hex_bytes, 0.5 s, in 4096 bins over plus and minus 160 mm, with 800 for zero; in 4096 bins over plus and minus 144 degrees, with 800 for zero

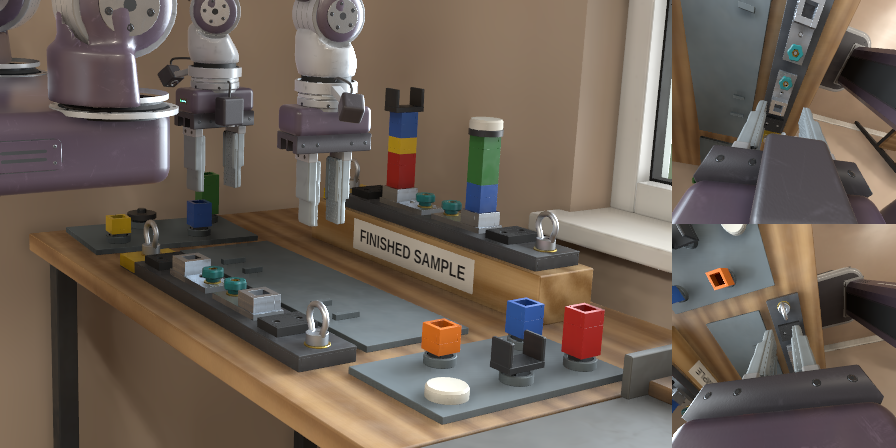R -6 269 1251, 0 100 0, -87 0 -49, 24. L -154 277 1479, 0 100 0, -77 0 -63, 48. Base. Camera 448, 1 22 98, 100 -4 0

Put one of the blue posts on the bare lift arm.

7FC8027FF800800800BD641E5CA7BB8048016E97D8800800800
